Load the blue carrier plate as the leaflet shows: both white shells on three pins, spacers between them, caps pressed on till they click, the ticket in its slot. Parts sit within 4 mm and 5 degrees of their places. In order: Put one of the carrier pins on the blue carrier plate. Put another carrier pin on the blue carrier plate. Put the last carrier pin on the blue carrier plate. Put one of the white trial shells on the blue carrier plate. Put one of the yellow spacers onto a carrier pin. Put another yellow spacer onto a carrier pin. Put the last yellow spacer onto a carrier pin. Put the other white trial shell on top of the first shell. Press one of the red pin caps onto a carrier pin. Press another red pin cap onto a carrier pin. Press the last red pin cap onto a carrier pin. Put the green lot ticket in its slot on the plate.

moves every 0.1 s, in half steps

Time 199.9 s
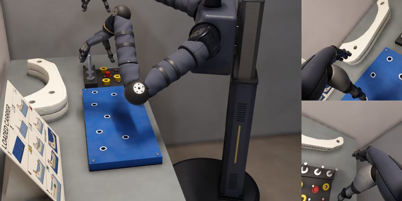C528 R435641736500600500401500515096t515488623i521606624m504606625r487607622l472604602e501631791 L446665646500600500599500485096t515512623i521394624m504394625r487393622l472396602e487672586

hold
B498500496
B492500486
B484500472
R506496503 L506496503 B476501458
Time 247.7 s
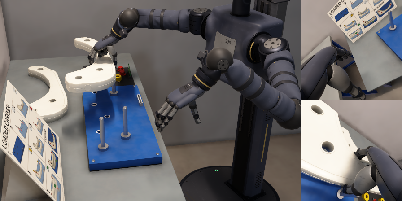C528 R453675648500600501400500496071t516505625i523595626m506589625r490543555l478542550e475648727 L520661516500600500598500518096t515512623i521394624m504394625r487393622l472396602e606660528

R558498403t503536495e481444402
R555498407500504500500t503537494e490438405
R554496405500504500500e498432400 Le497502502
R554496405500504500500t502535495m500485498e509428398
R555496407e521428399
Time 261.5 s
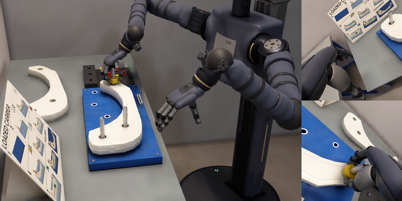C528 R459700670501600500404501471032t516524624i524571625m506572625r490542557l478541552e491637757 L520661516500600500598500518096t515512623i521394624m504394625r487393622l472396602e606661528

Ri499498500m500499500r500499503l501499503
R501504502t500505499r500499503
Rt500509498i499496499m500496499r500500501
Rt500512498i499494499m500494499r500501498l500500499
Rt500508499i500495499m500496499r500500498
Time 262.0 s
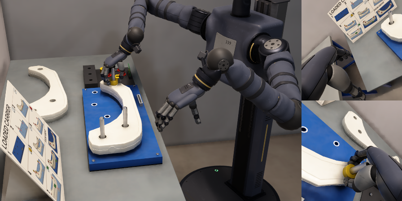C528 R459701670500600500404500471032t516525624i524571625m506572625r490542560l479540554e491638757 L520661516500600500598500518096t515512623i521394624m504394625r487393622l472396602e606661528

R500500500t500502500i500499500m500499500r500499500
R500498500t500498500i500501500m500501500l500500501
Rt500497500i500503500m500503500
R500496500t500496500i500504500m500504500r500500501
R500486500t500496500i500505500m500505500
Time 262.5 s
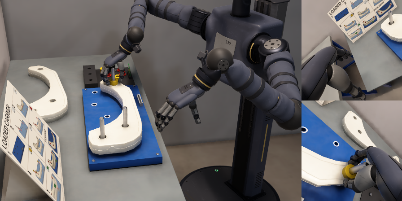C528 R459701670501600500404500471039t516521624i524575626m506575625r490541560l478540555e491637757 L520661516500600500598500518096t515512623i521394624m504394625r487393622l472396602e606661528

R500474500500502500500t500491500i500508500m500507500r500500502l500500502
R499452503500504500500
R498428501500506500500r500500502
R498410501500510500500i500501500r500500502l500500502
R499406507500510500500r500500502
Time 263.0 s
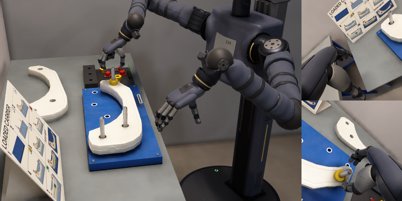C528 R458683670500600499403500477054t516513624i524582626m506581625r490541563l478540557e492634758 L520661516500600500598500518096t515512623i521394624m504394625r487393622l472396602e606661528

R502426536500510500500t499499500r500500502e522486522
R502454568500512500500r500500503l501499502
R501486591500512500500
R499512599502510499500
R501532594502510499500
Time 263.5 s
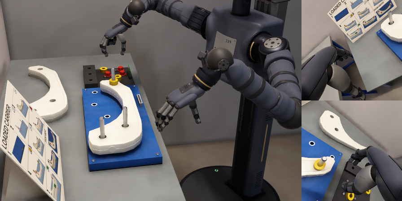C528 R458677691500600499401500487054t515512624i524582626m506581625r490541566l479539559e504639770 L520661516500600500598500518096t515512623i521394624m504394625r487393622l472396602e606660528

R501548587500512500500
R502558580501512502500e575560543
R501564578503510501500
R500566576500510500500
R500570573500510500500
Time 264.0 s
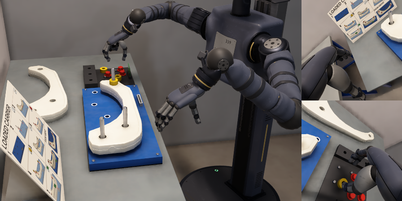C528 R458693713500600499400500497054t515512624i524582626m506581625r490541566l479539560e524654782 L520661516500600500598500518096t515512623i521394624m504394625r487393622l472396602e606660528

R502570561500508500500
R502568545500508500500e544520509
R501568527e526514506
R499564514e513504502
R498550505e500494500
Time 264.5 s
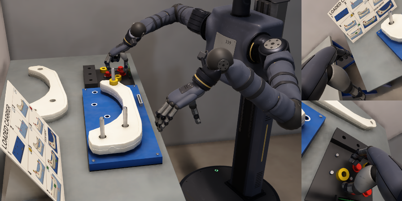C528 R458712722500600500400500501054t515512624i524582626m506581625r490541566l479539560e535658784 L520660516500600500598500518096t515512623i521394624m504394625r487393622l472396602e606660528

R500532500e496488500
R502516499
hold
hold
R500506500
R500514500e493488499
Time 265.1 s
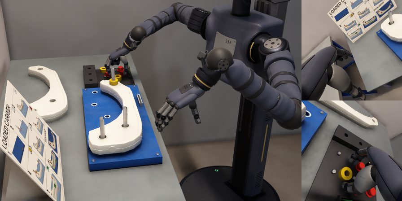C528 R459715722500600499400500501054t515512624i524582626m506581625r490541566l479539560e534657784 L520661516500600500598500518096t515512623i521394624m504394625r487393622l472396602e606660528

R500520500e490484499
R499522498e487486498
R499520498e487488498
R499516498e489490497
hold
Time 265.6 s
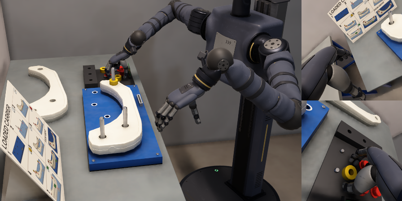C528 R458720721500600500400500501054t515512624i524582626m506581625r490541566l479539560e531653784 L520661516500600500598500518096t515512623i521394624m504394625r487393622l472396602e606660528

R500502500
hold
hold
Rt500504500i500496500m500496500
R503500501503500501500t500511500i500489500m500489500
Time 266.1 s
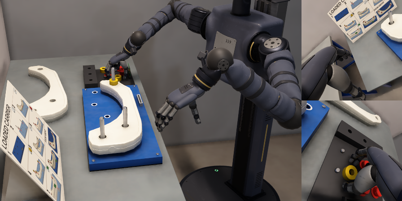C528 R458721721500600500400500501050t515514624i524580626m506579625r490541566l479539560e531653784 L520661516500600500598500518096t515512623i521394624m504394625r487393622l472396602e606660528

Rt501511499i499495499m500495499r500500499l500500499
R500502500500500500500t500501500i500498500m500498500r500499500l500499500
Rt500501500i500499500m500499500l500499500
R500498500t501514497i499490499m500491498r500500499l500500499
R501486502t500502500i500497500m500498500r500501500l500501500
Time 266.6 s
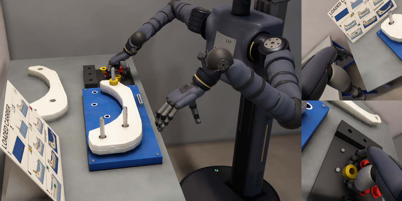C528 R459721722500600500400500501032t515524624i523570625m506572624r490540566l479539559e531653784 L520661516500600500598500518096t515512623i521394624m504394625r487393622l472396602e606660528

R501472502t500509498i500496499m500496499r500501499
R503454501t501517496i499493498m500491498r500500497l500500498
R503438498t502521494i499491498m499489497
R503422485500498500500i499490498m499489497r500500497l501500497e500506500
R502412467500494500500t501518495i499491498r500500497l501501498e481504495
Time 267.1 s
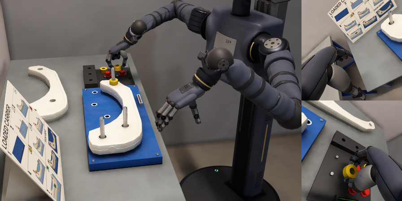C528 R459704720500600500400500500030t516526624i524570625m506571625r490540562l479539556e533653785 L520661516500600500598500518096t515512623i521394624m504394625r487393622l472396602e606660528

R503412448500488500500t501515497i499492499m500491498l501501498e459494489
R505416433502484499500t500512497i499494499m500493498r500500497l500500498e443484484
R509420426502482499500t500510498i500495499m501494498l500500498
R509422423500482500500t500507499i500497500m501496499r500501497l500500498
R509438419499482498500t500505499i500498500m500497499l500501498
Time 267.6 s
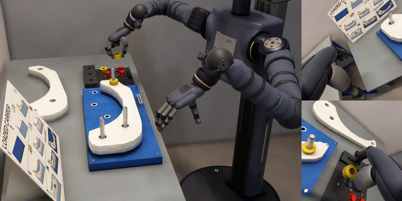C528 R461682701499600500401500485031t515524624i524570625m507571625r491541558l479540553e518648780 L520661516500600500598500518096t515512623i521394624m504394625r487393622l472396602e606660528

R507448411499480498500t499503500i500499500m500498500r499501499
R509462403500482500500t499502500i500500499l500501500
R511476397500482500500m500498500r500500502l500500502
R514488395500482500500t500502499i500501500m500499499r500500503l500499503
R515496393500482500500t501501499r500500503l500499503
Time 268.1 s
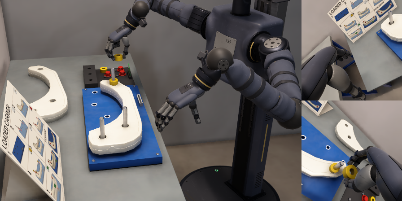C528 R465675673500600501405500468033t515523624i524571625m506572625r490541560l479540555e497636764 L520661516500600500598500518096t515512623i521394624m504394625r487393622l472396602e606660528

R514498391497482499500r500500503
R514498391497482499500t501505499i499498499m500497499
R516498390500482500500t500510499i499495499m500495499r500500499e448464405
R517500389500482500500t501516497i499492499m500492498r500501497l500501498e455466401
R515498393498482501500t501518495i499491498m500491497e464476403
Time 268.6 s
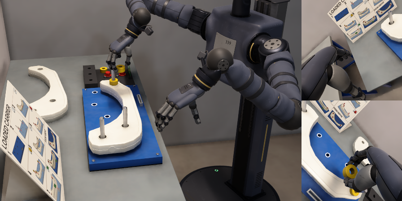C528 R469675643500600501412501452030t515525624i523570625m507571625r490542560l478541555e481626738 L520661516500600500598500518096t515512623i521394624m504394625r487393622l472396602e606661528

R511498395498482501500t501515496i499492498r500501497l501501498e469482405
R512498396498482501500t500511498i500495499m499493499r500501497l500501498e476486405
R514500395498482501500t500508499i500497500m499495499
R513500394498482501500t500506499m500496499l500500498
R512500392498484501500t500505499i500498500m500497499
